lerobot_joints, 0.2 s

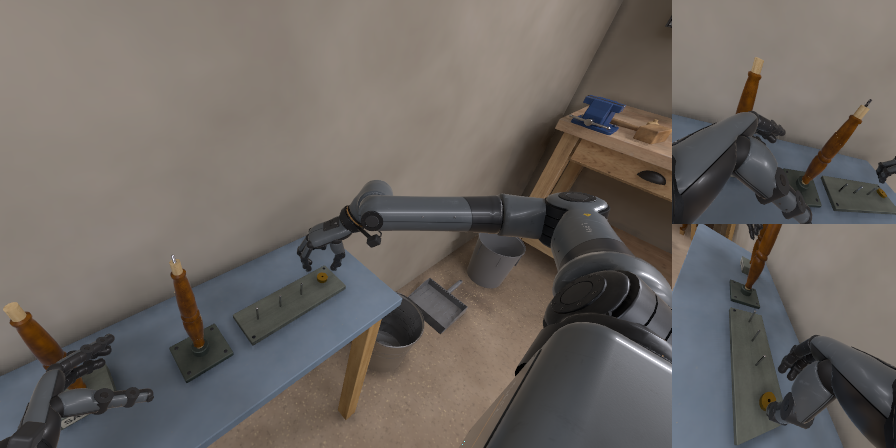R joints 27 78 -42 110 84 -42 -13, 557 -287 78, 1 0 -100, 71 70 1, 44, tips 17 16 123, 26 77 124, 6 77 125, -13 41 67. L joints 9 74 -34 109 -62 12 -166, 533 150 161, 11 -86 -51, -99 -13 0, 96, tips 17 13 122, 29 -106 123, 6 -107 125, -18 -107 121. Torso joints 580. Base. Camera 156 132 676, 51 -59 -63, -70 -71 9
{"right_j1.pos": 27.5, "right_j2.pos": 78.0, "right_j3.pos": -41.8, "right_j4.pos": 109.9, "right_j5.pos": 84.3, "right_j6.pos": -42.2, "right_j7.pos": -13.4, "right_grip.pos": 46, "right_thumb_x.pos": 17.2, "right_thumb_y.pos": 16.3, "right_thumb_z.pos": 123.5, "right_index_x.pos": 26.3, "right_index_y.pos": 77.0, "right_index_z.pos": 124.4, "right_middle_x.pos": 5.6, "right_middle_y.pos": 76.7, "right_middle_z.pos": 124.9, "right_ring_x.pos": -13.1, "right_ring_y.pos": 40.5, "right_ring_z.pos": 66.7, "left_j1.pos": 8.8, "left_j2.pos": 73.6, "left_j3.pos": -33.7, "left_j4.pos": 109.0, "left_j5.pos": -61.5, "left_j6.pos": 11.7, "left_j7.pos": -165.7, "left_grip.pos": 100, "left_thumb_x.pos": 16.9, "left_thumb_y.pos": 12.7, "left_thumb_z.pos": 122.0, "left_index_x.pos": 29.1, "left_index_y.pos": -106.0, "left_index_z.pos": 123.5, "left_middle_x.pos": 5.6, "left_middle_y.pos": -106.9, "left_middle_z.pos": 124.6, "left_ring_x.pos": -18.0, "left_ring_y.pos": -107.0, "left_ring_z.pos": 121.0, "t1.pos": 579.6, "forward.pos": 0.0, "left.pos": 0.0, "turn_left.pos": 0.0}

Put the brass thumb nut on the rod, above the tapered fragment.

{"right_j1.pos": 26.5, "right_j2.pos": 76.8, "right_j3.pos": -42.6, "right_j4.pos": 108.0, "right_j5.pos": 84.0, "right_j6.pos": -41.1, "right_j7.pos": -15.3, "right_grip.pos": 46, "right_thumb_x.pos": 17.4, "right_thumb_y.pos": 16.2, "right_thumb_z.pos": 123.7, "right_index_x.pos": 26.0, "right_index_y.pos": 77.2, "right_index_z.pos": 124.5, "right_middle_x.pos": 5.6, "right_middle_y.pos": 76.8, "right_middle_z.pos": 124.8, "right_ring_x.pos": -13.2, "right_ring_y.pos": 40.5, "right_ring_z.pos": 66.8, "left_j1.pos": 8.8, "left_j2.pos": 73.6, "left_j3.pos": -33.7, "left_j4.pos": 109.0, "left_j5.pos": -61.5, "left_j6.pos": 11.7, "left_j7.pos": -165.7, "left_grip.pos": 100, "left_thumb_x.pos": 16.8, "left_thumb_y.pos": 12.6, "left_thumb_z.pos": 122.0, "left_index_x.pos": 29.1, "left_index_y.pos": -106.0, "left_index_z.pos": 123.5, "left_middle_x.pos": 5.6, "left_middle_y.pos": -106.9, "left_middle_z.pos": 124.6, "left_ring_x.pos": -18.0, "left_ring_y.pos": -107.0, "left_ring_z.pos": 121.0, "t1.pos": 579.7, "forward.pos": 0.0, "left.pos": 0.0, "turn_left.pos": 0.0}
